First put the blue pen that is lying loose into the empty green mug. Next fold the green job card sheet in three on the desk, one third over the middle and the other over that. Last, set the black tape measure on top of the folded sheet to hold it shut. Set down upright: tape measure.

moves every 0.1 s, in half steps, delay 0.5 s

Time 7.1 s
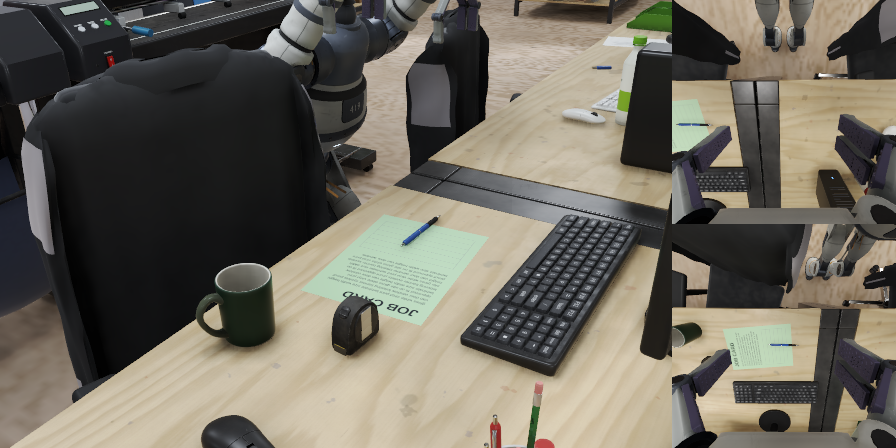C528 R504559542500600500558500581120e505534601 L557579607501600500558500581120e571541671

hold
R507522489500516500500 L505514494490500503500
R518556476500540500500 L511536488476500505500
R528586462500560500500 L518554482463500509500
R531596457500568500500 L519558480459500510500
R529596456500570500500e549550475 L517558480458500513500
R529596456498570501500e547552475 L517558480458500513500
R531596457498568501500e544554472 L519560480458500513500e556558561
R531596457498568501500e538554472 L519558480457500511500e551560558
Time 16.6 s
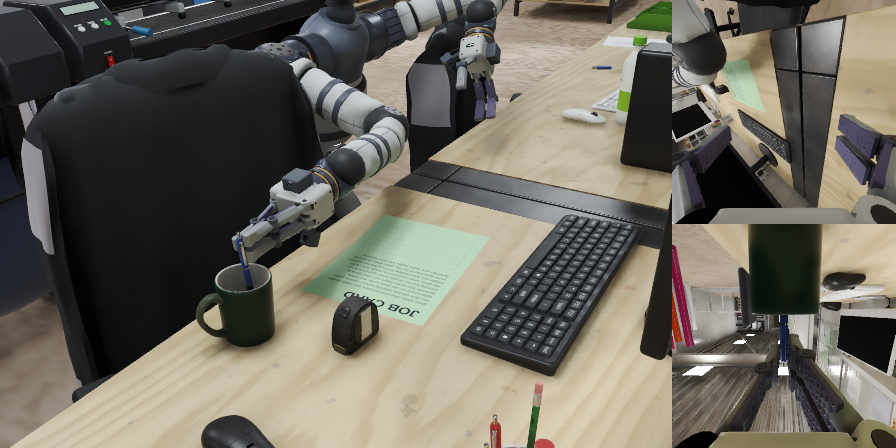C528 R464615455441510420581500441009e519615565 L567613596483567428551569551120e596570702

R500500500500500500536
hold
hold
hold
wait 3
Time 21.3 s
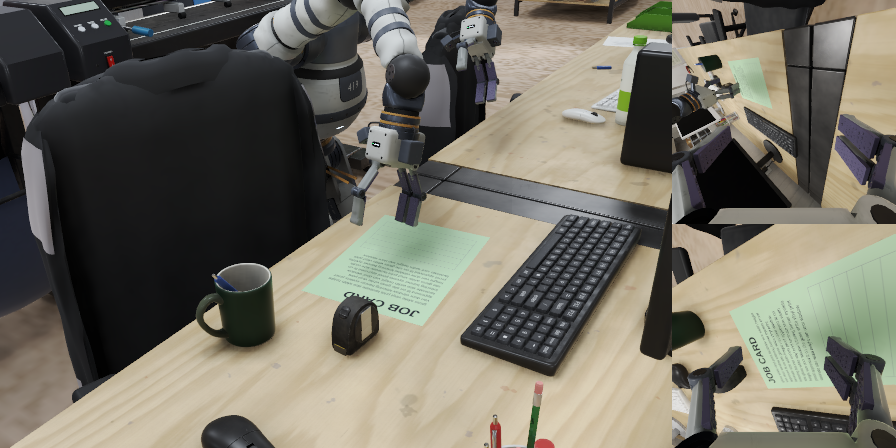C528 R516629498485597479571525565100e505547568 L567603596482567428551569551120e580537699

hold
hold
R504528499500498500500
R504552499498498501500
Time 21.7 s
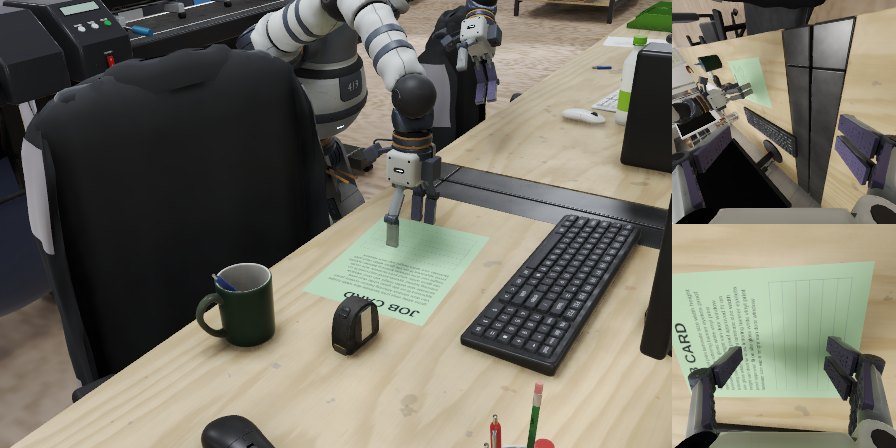C528 R526638506499600499552501585100e501550561 L567603596482567428551569551120e580537699

R501556498
R500534500498498501500
R500514513499490498500
R497508526500478500500
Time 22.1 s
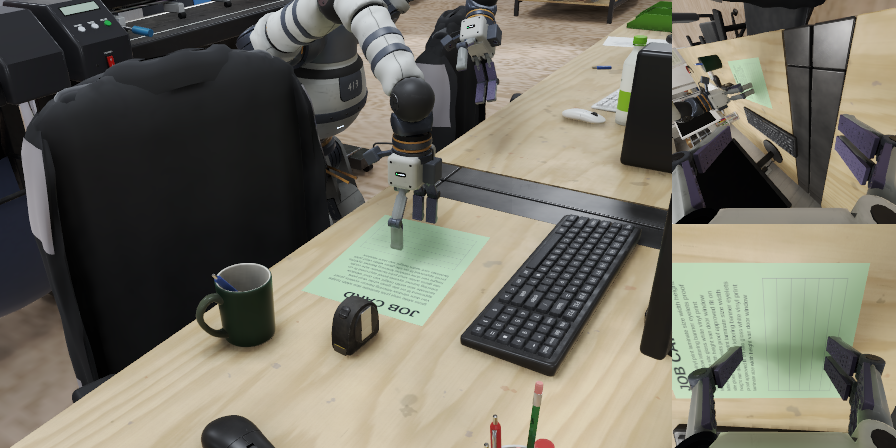C528 R526638506500600501551499586100e500550561 L567603596482567428551569551120e580537699

R496508543500460500500
R494508556500448500500
R492508565502440499500
R491506567502438501500
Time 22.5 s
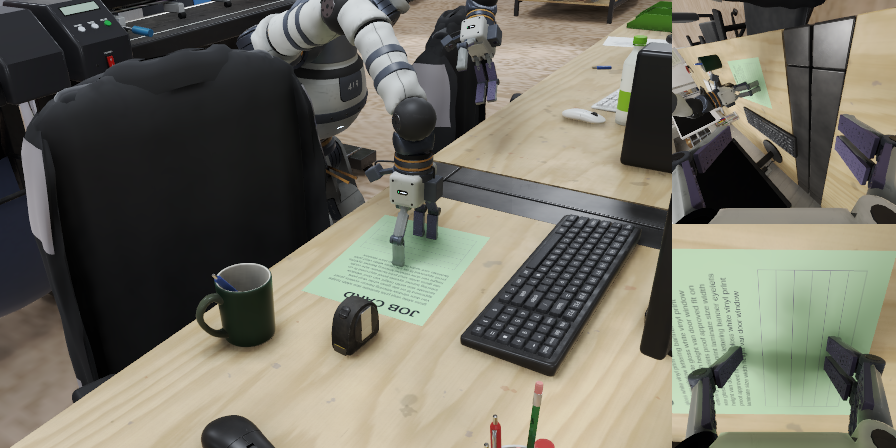C528 R526646506500600500550500586100e502555559 L567603596482567428551569551120e580537699

R490506566502438501500
R491506561502440501500
R491506559502438501500
R489506555504438501500
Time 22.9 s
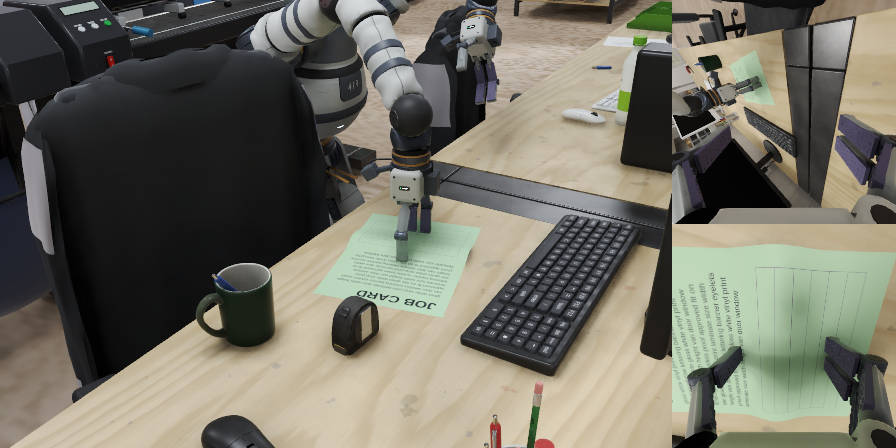C528 R526646512501600499531501595100e501549562 L567603596482567428551569551120e580537699

R488506552504438501500
R487506548504438501500
R492506548505438503500
R494506548503436503500e492488507
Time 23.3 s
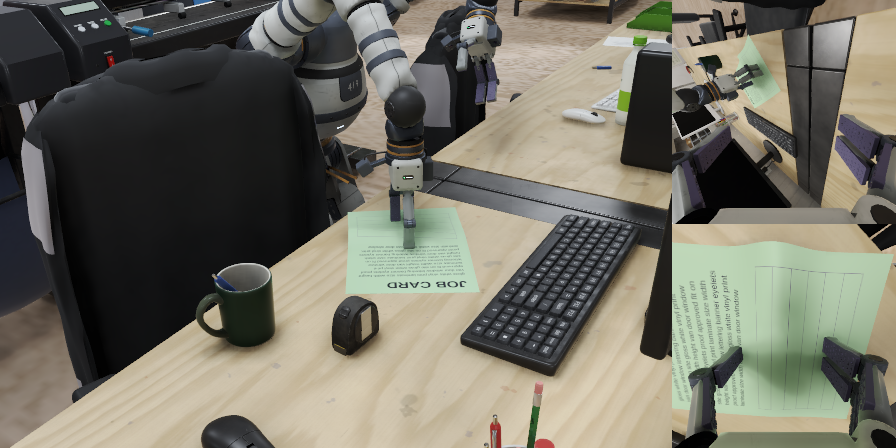C528 R524646524501600498488502599099e498540566 L567603596482567428551569551120e580538699

R498506549503438503500
R500506548502438501500
R500506542504448501500
R500506527503460503500
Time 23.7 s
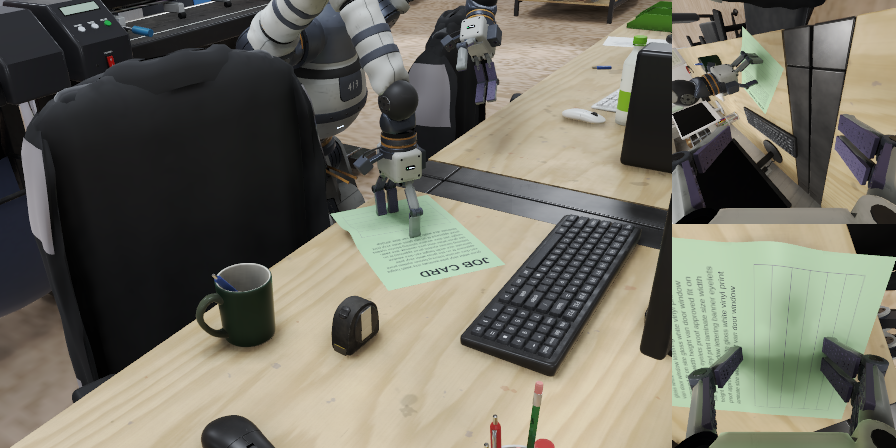C528 R523646532501600498456502590099e495537567 L567603596482567428551569551120e580537699

R498502515503478503500
R498496507
R493486506
R484476511499500498500
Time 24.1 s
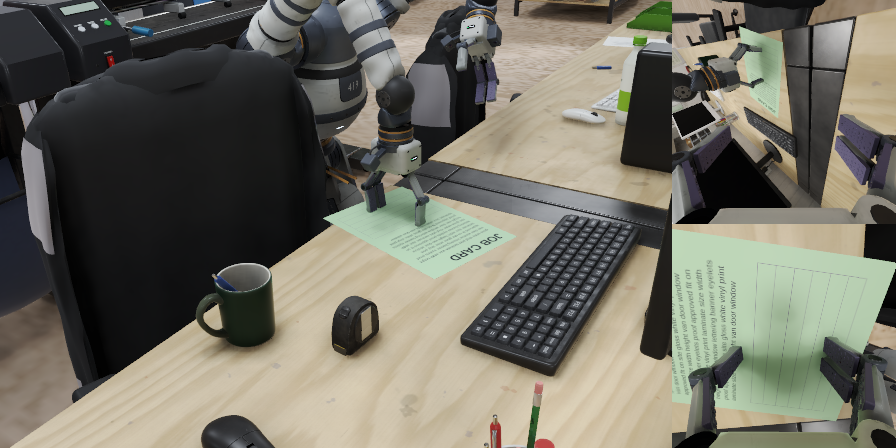C528 R522646541501600498422502563099e492534568 L567603596482567428551569551120e580537699

R452474533495508491500
R426480552489514483500
R435488547492514486500
hold
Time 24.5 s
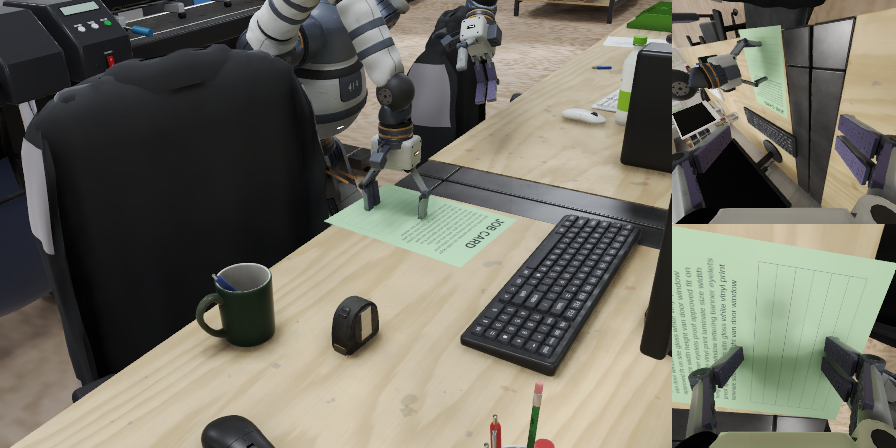C528 R522646544500600499414501552099e492533569 L567603596482567428551569551120e580537699

R495500504 L502502499
R501502498501500502500
hold
hold
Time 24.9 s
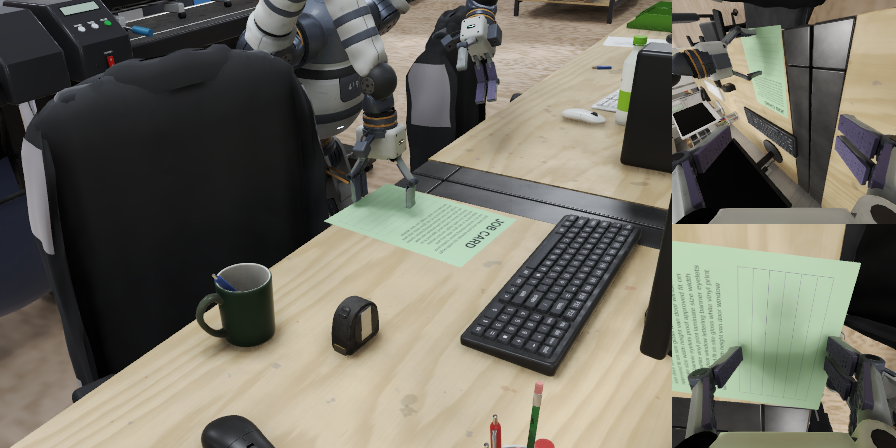C528 R515642549506600496417507555100e485526573 L567603596482567428551569551120e580537699

hold
hold
R516512489511506516500
R527522479520512525500
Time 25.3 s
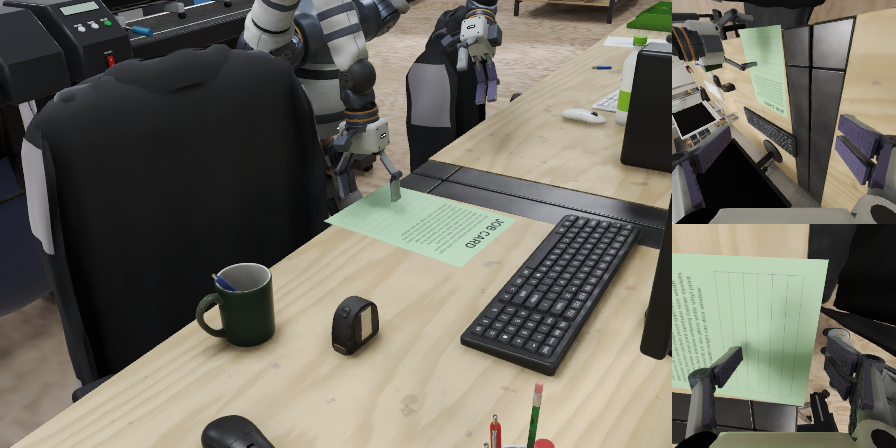C528 R511641551509599494419511558100e482524575 L567603596482567428551569551120e580538699

R528530481520512523500
R512526492510506512500
R495516504
R486508510
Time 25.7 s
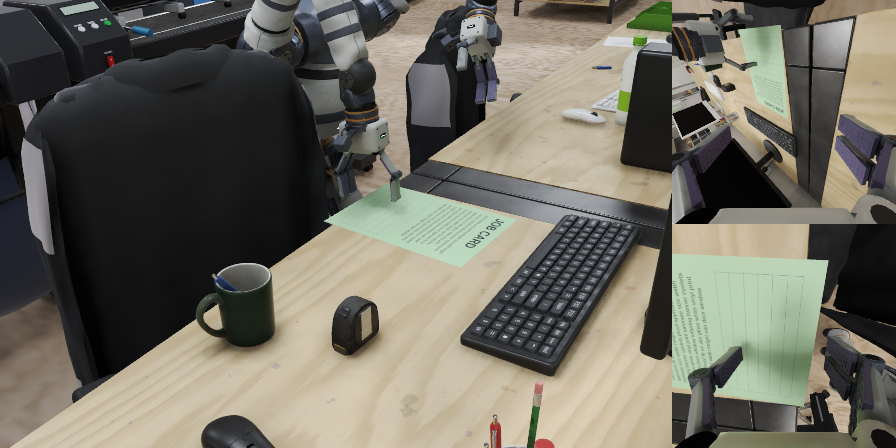C528 R511641551509599494419511558100e482524575 L567603596482567428551569551120e580537699

R483506513
R483506513
R486502510
R490496507500500500500
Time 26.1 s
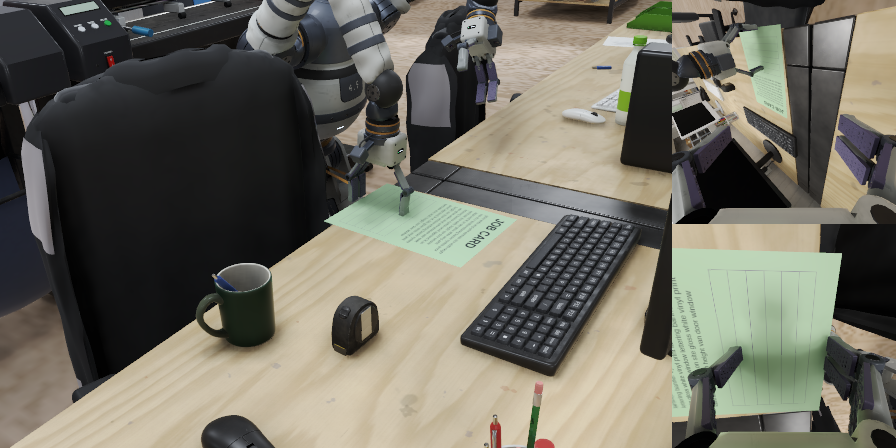C528 R515645548496600504422494563100e490531570 L567603596482567428551569551120e580537699

R484492511490500488500
R480490516480500475500
R482492516480500477500
hold
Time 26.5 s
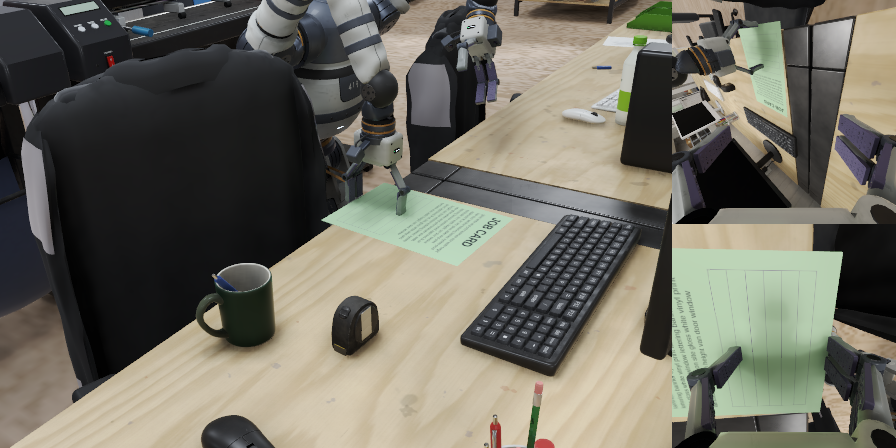C528 R513646550497600502422496563101e489529571 L567603596482567428551569551120e580538699

hold
hold
hold
R503522497487500483500
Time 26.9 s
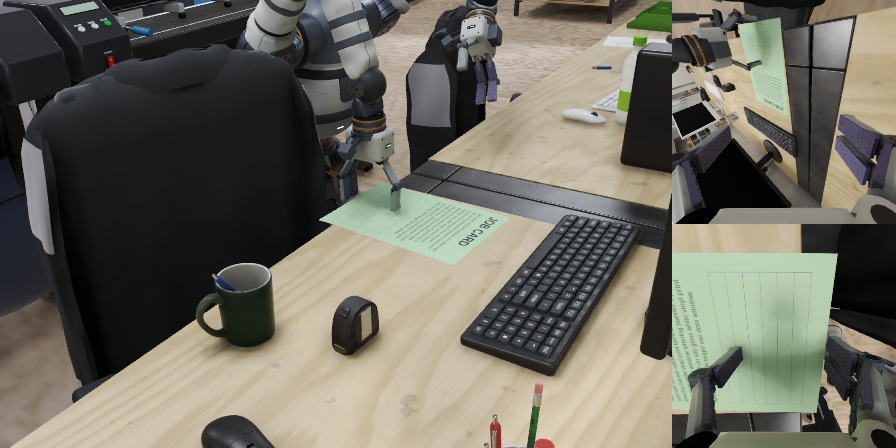C528 R510645552504600497422505563100e486526573 L567603596482567428551569551120e580538699

R507540494474500468500
R508536493477500471500
R514516490487500485500
R517504487
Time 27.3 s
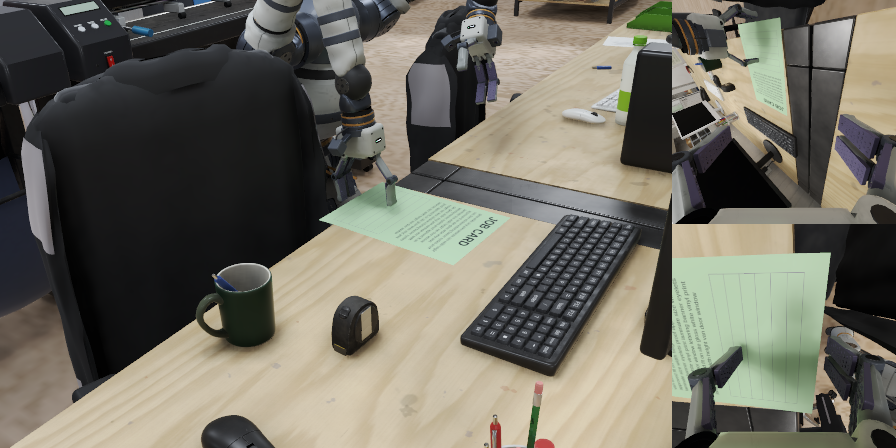C528 R509644553510599492423512562100e484525575 L567603596482567428551569551120e580538699

R517504487
R510508491
R503510497502500501500
R498500501513500515500
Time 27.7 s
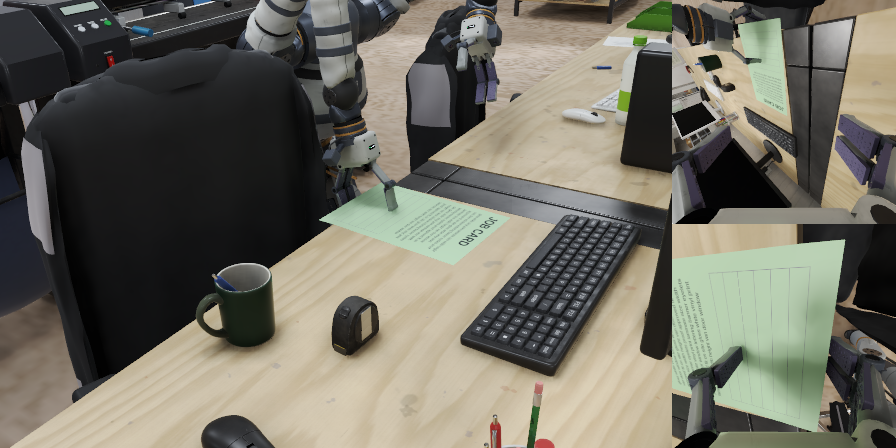C528 R510649552523595481426530560100e488528572 L567603596482567428551569551120e580537699

R497490503523500527500
R499490502522500525500
hold
R498502501504500505500
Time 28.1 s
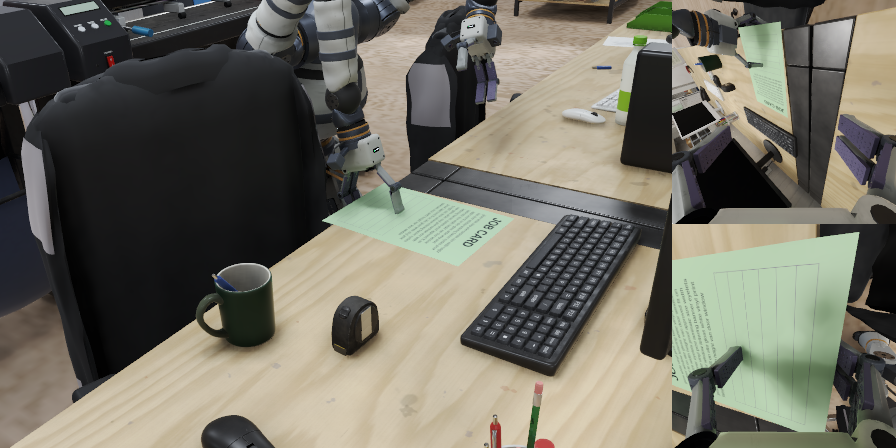C528 R513650550525595480426532560100e489529571 L567603596482567428551569551120e580537699

hold
hold
hold
R501494498513500515490
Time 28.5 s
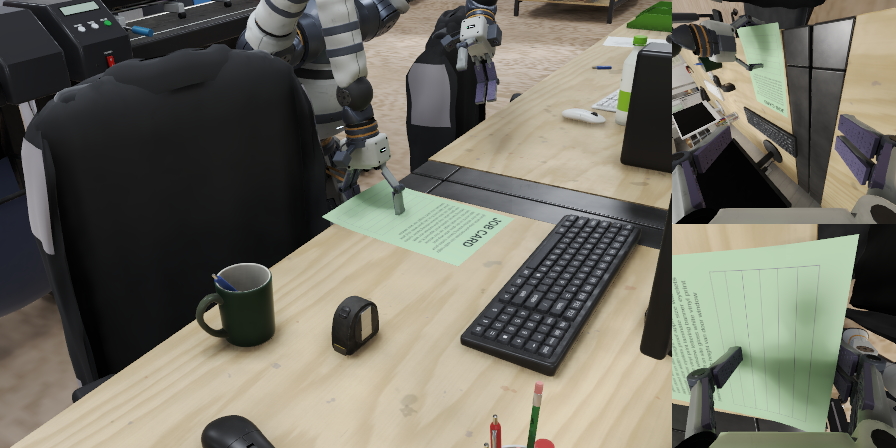C528 R513648550513599490424517562100e487528571 L567603596482567428551569551120e580538699

R505484496523500529500e511510495
R507478494532500538500e523518493
R505478496532500536500e528524489
R502486499522500525500e520520490
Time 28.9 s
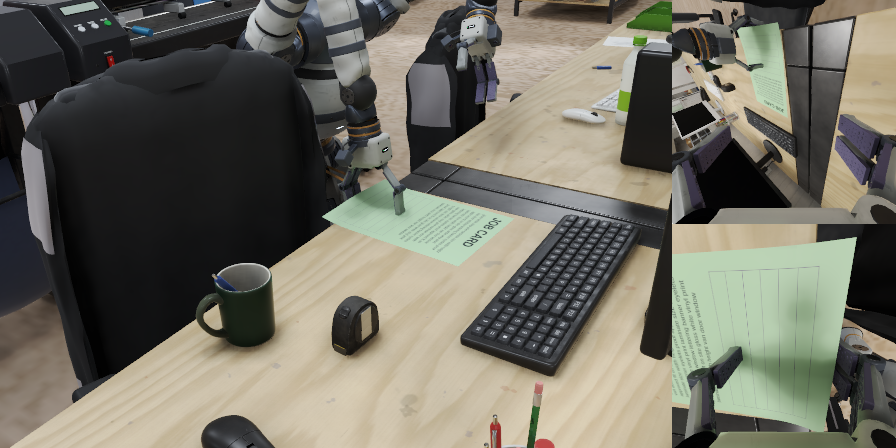C528 R513648550513599490423516562100e488528572 L567603596482567428551569551120e580537699

R499498502510500512497
hold
R497504503
hold
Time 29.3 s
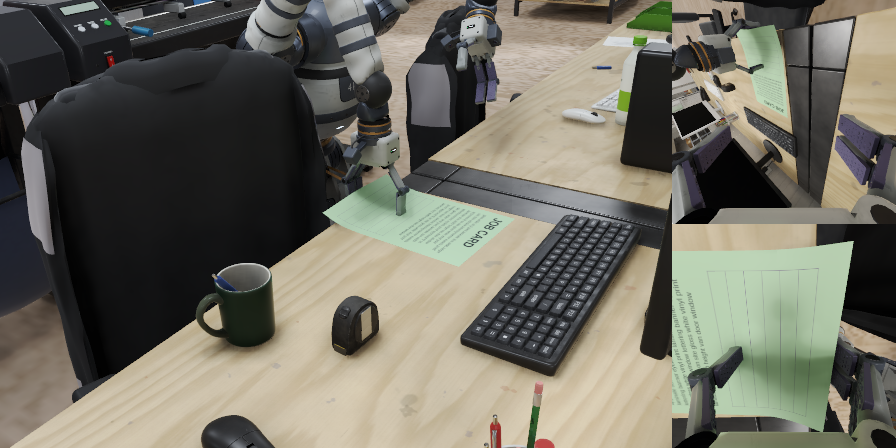C528 R514645549496600504423495563093e490531571 L567603596483567427551569551120e580537699

hold
hold
R505500494507500508490
R511494488513500515490
